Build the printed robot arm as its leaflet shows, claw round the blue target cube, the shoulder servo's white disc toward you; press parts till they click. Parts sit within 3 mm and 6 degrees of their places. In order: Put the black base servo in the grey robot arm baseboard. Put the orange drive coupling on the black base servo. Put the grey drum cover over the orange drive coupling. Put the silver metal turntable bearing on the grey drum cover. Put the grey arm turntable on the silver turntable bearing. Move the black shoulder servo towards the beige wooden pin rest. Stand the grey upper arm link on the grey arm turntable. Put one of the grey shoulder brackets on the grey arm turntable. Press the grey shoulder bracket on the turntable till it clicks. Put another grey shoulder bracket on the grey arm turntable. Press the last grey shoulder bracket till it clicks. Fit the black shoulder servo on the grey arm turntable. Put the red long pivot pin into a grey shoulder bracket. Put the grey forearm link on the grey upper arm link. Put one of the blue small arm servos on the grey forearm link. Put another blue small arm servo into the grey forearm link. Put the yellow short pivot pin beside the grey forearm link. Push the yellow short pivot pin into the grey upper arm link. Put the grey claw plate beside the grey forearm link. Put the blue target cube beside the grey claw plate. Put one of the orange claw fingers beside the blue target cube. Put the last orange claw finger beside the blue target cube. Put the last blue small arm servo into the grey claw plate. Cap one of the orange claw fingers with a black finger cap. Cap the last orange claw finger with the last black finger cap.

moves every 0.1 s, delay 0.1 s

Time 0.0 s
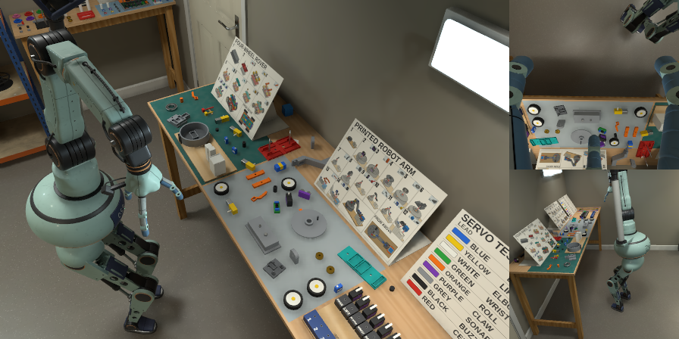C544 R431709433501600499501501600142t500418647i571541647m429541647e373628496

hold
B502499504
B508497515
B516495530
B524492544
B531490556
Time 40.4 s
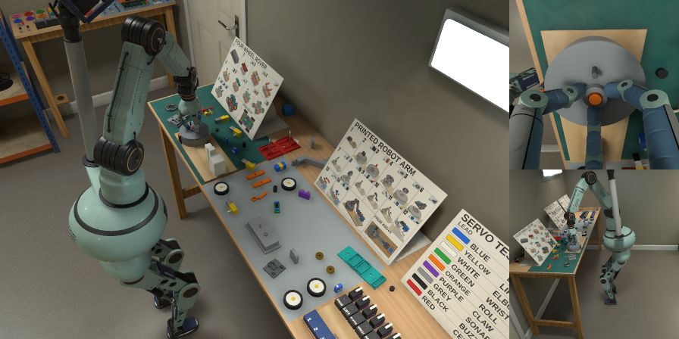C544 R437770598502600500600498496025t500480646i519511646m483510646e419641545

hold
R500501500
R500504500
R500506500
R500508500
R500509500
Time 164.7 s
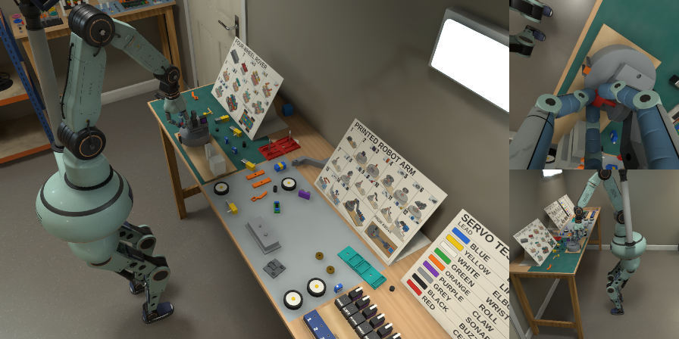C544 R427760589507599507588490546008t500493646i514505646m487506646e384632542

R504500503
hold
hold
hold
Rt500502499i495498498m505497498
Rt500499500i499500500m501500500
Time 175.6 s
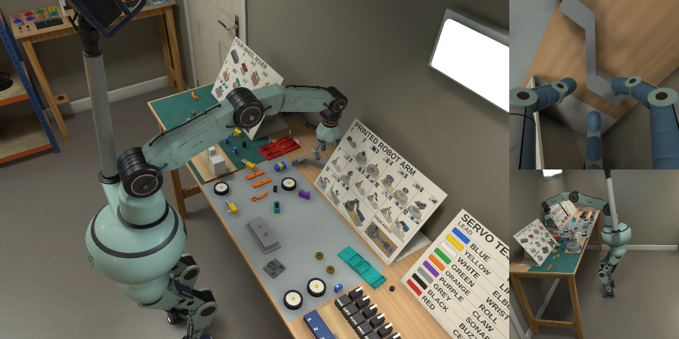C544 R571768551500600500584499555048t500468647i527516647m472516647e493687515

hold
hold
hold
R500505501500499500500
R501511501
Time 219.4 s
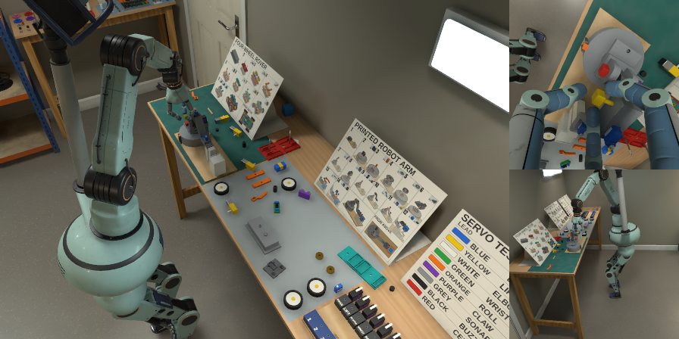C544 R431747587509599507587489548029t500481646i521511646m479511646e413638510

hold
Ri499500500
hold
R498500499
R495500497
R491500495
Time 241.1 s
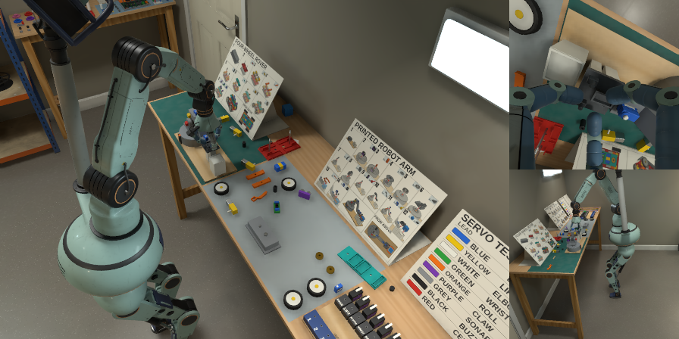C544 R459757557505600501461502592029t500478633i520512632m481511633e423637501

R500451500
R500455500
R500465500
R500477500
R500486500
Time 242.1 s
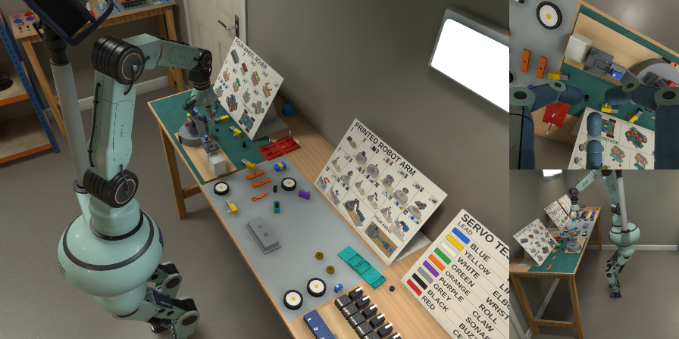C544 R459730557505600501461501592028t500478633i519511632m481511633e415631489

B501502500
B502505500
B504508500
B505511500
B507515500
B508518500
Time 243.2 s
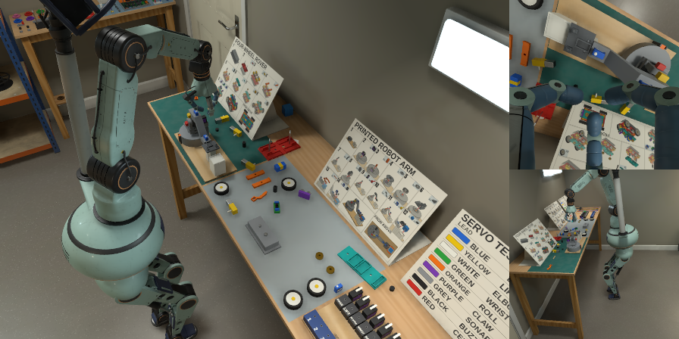C544 R458730573505600501461501592028t500478633i519511632m481511633e414631505

B514533500
B515534500
B516536500
B517538500
B517539500
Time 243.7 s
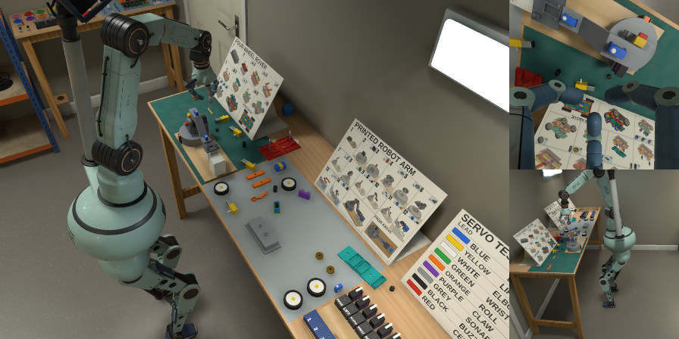C544 R456730592505600501461501592028t500478633i519511632m481511633e412631525

B517539500
B517539500
B518540500
B518539500
B517539500
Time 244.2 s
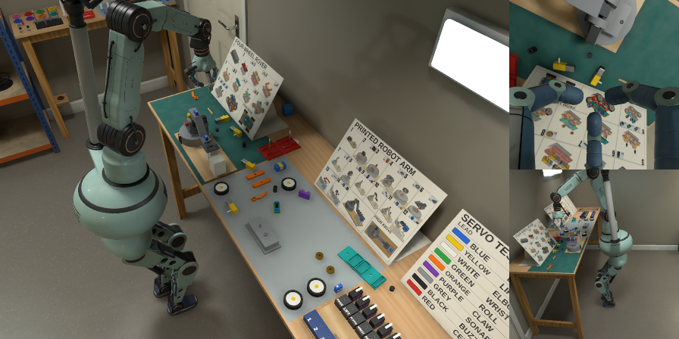C544 R454730615505600501461501592028t500478633i519511632m481511633e411631548

B517538500
B516537500
B515536500
B515535500
B515532500
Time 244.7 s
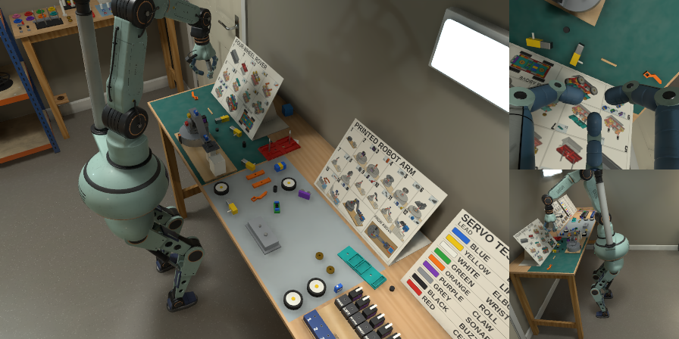C544 R453730638505600501461501592028t500478633i519511632m481511633e409631570

B514530500
B512528500
B511525500
B510523500
B508519500
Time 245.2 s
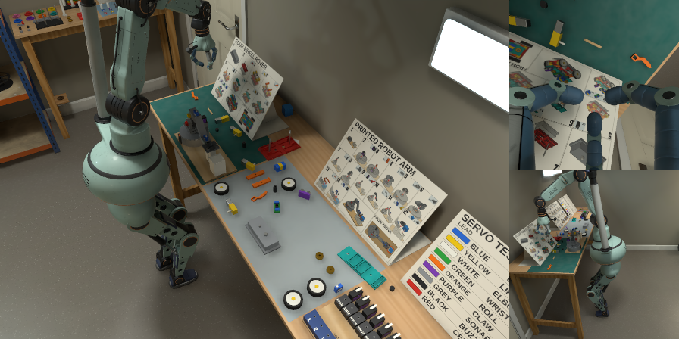C544 R451730655505600501461502592028t500478633i519511632m481511633e407631588

B507516500
B506513500
B505510500
B503507500
B501504500
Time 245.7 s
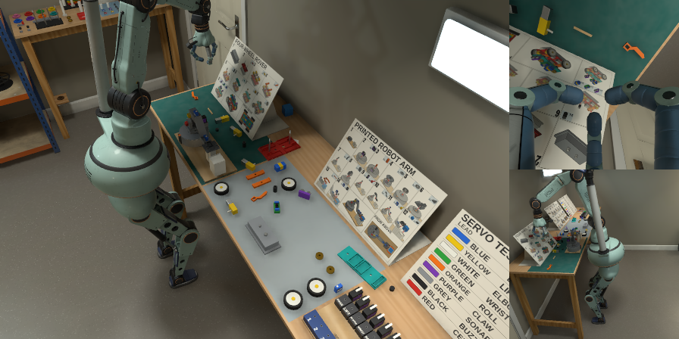C544 R450730664505600500461502592028t500478633i519511632m481511633e407631597

hold
hold
hold
hold
hold
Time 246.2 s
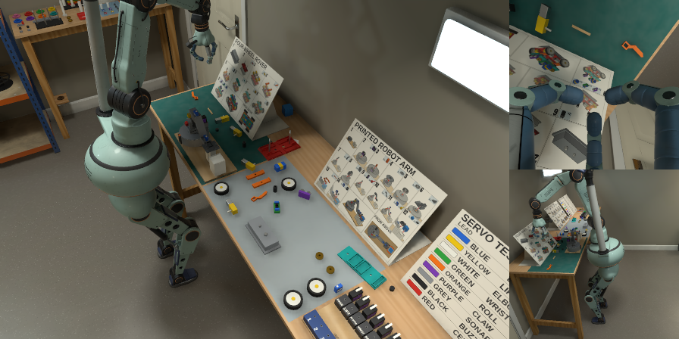C544 R450730665505600501461501592028t500478633i519511632m481511633e406631598

R500499500t500499500i501501500m499500500
R503496499500501500500t500492500i507504500m493504500
R508493498500502500500
R516488496500505500500
R524485494501509500500
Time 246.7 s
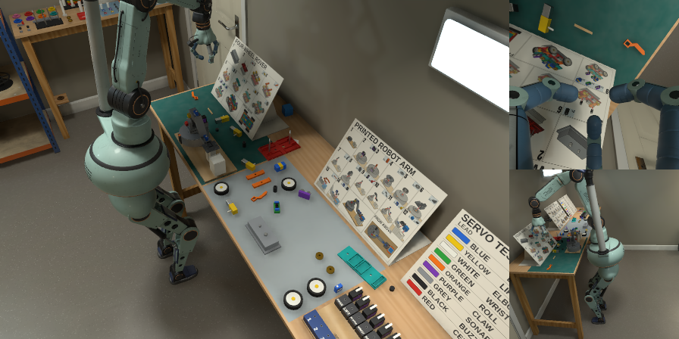C544 R453728664505600500463501593041t500471633i524514632m475514633e407630597

R534485492501516500500
R542487490501522500500
R548489489501528500500
R553489488502531500500
R555489487502533500500
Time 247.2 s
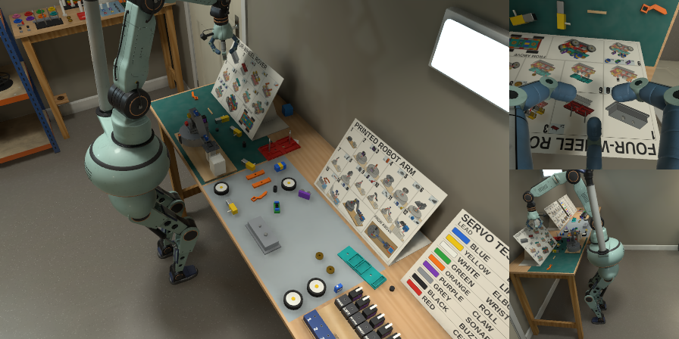C544 R474720659505600501501499600044t500470633i526515632m474515633e412632598

R555489486502534500500
R555490486502534499500
R554490487502533499500
R554490488502533500500
R555490487502533500500
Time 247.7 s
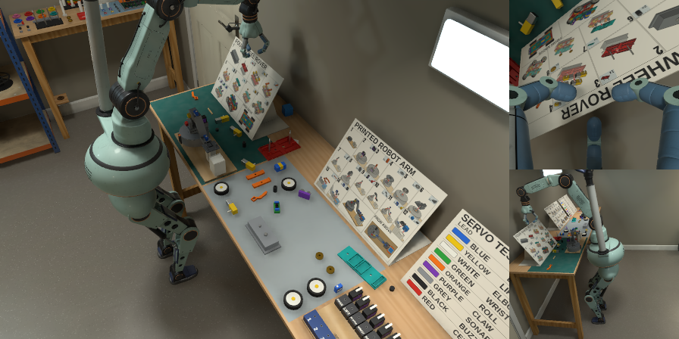C544 R503714651505600503560495580044t500470633i526515632m474515633e427639602

R553491487501531500500
R548493489501527500500
R543497490501522500500
R538502492501516500500
R528511494500510500500
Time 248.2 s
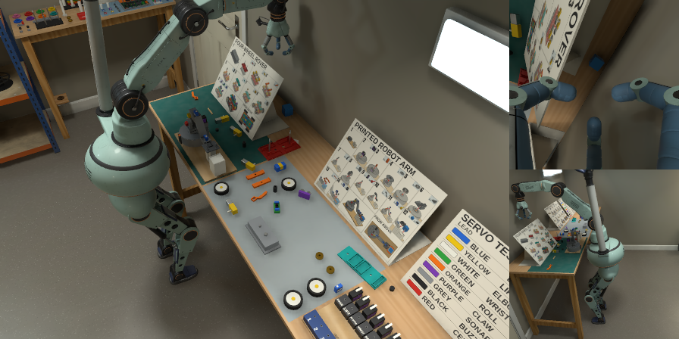C544 R529711644504600503591495541044t500470633i526515632m474515633e447655605

R520522496500506500500
R511535498499502501500
R506547499498500503500
R503553500
R501556500
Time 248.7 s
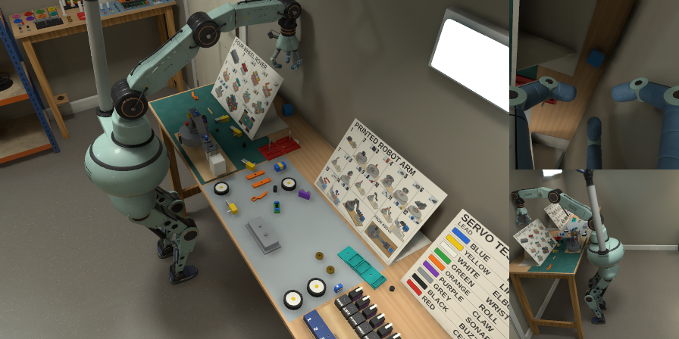C544 R537728642501600501594499534044t500470633i526515632m474515633e456667607

R500556500500500500500
R500557500
R501553500
R500548500
R500540500
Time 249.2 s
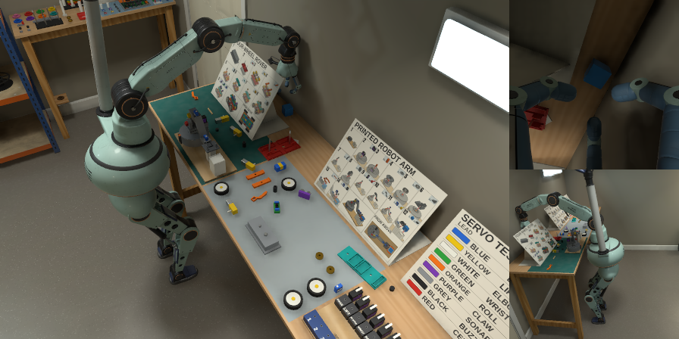C544 R538758642500600501594500534044t500470633i526515632m474515633e460673608

R500531500
R500521500
R500513500
R500506500
hold
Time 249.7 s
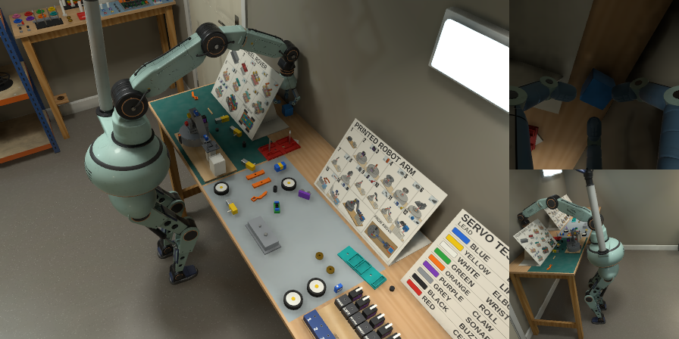C544 R538771642501600501594499534044t500470633i526515632m474515633e462678609

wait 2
R501500499t500494505i505503505m495503505
R502500499t500495504
R503502498
R503505498i502501501
R502509498
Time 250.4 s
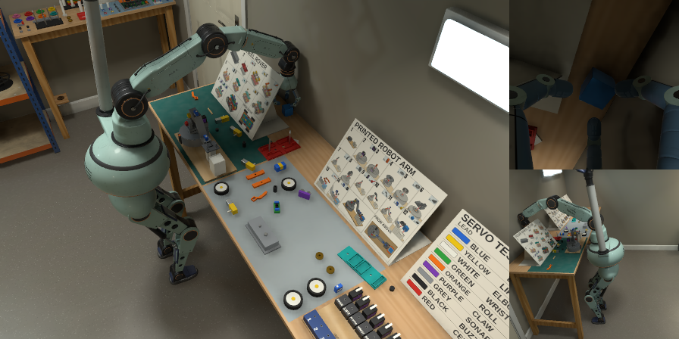C544 R538771642501600501594499534054t500465637i530517637m469518637e463679609

R501511499
R501512500
R500513500t500499500
R500512500
R500510500t500499501
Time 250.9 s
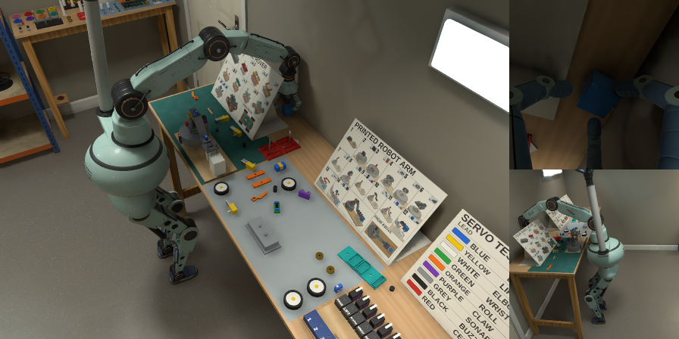C544 R539777641501600501594499534055t500465637i531518637m469518638e464682609

R500507500
R500505500
hold
hold
hold
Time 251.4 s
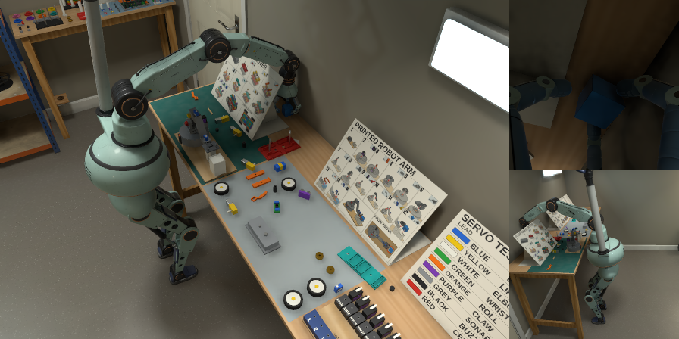C544 R539781641501600501594499534056t500464638i531518637m469518638e465684610

Rt500512495i490494495m510494495
hold
Rt500510496i491495496
Ri504503501m496503501
Ri504504501
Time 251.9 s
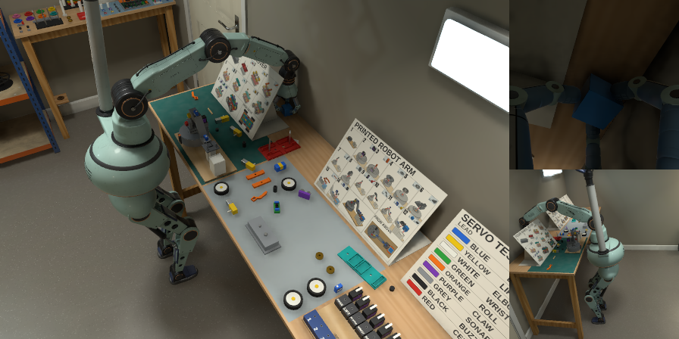C544 R539781641501600501594499534039t500476633i526513634m474513635e465684610

Rt500502500
Rt500503499
Rt500506498i496498498m504498498
Rt500503500m504498497
Ri490494498m510495497
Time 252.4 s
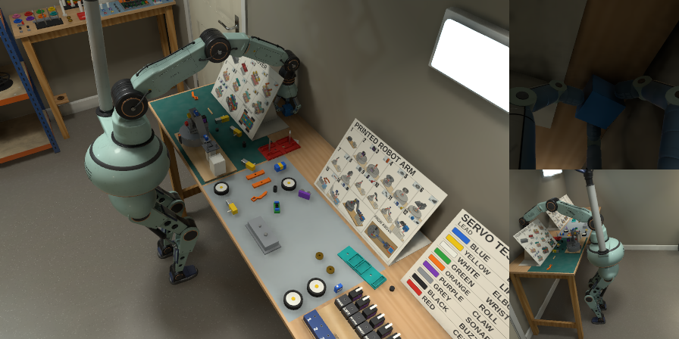C544 R539781641501600501594499534040t500480632i528516634m472516635e465684610

Rt500498501i497498500m503499500
Rt500500499i498499499m502499499
Rt500504496i493498495m507497496
Rt500506496i490496494m510495494
hold
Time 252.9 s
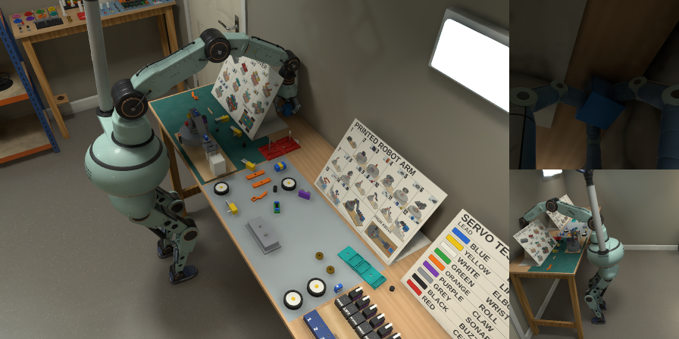C544 R539781641501600501594499534036t500481631i526514633m474514634e465684610

Rt500504498
hold
hold
R499495500
R499487500
R498475499
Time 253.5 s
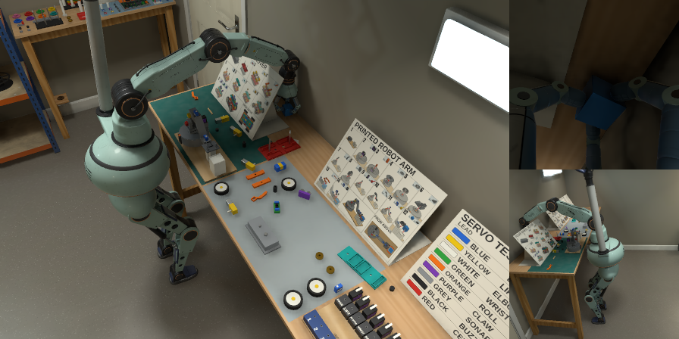C544 R539780641501600501594499534036t500481631i526513633m474514633e465684610

R497464499
R497452499500500499500m510496495
R498442500
R499438500501500499500
R500438500501500498500
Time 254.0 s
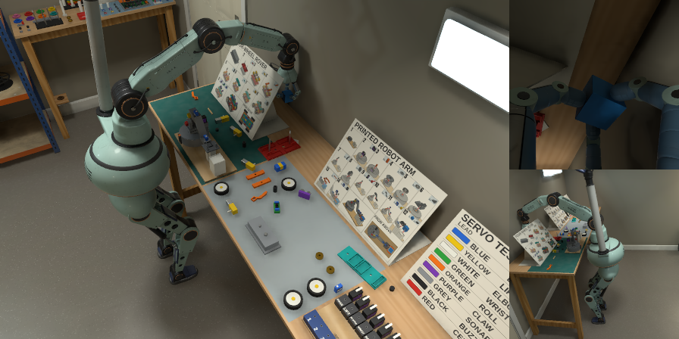C544 R538759641502600501594498534036t500481631i526513633m474514633e460672608

R500437499501500498500m511497495
R499436500501500497500
R499436499
R497440496501500498500
R493447488
